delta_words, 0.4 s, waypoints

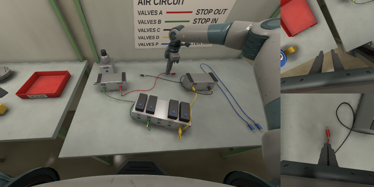R 199 489 596, 0 100 0, 10 0 -99, 3. L -471 262 221, 0 100 0, 97 0 -25, 29. Base. Camera 1319, 0 77 63, 100 0 0

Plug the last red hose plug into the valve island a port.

R left 15 down 17 tipaway 0 open 20 L right 0 B500500500
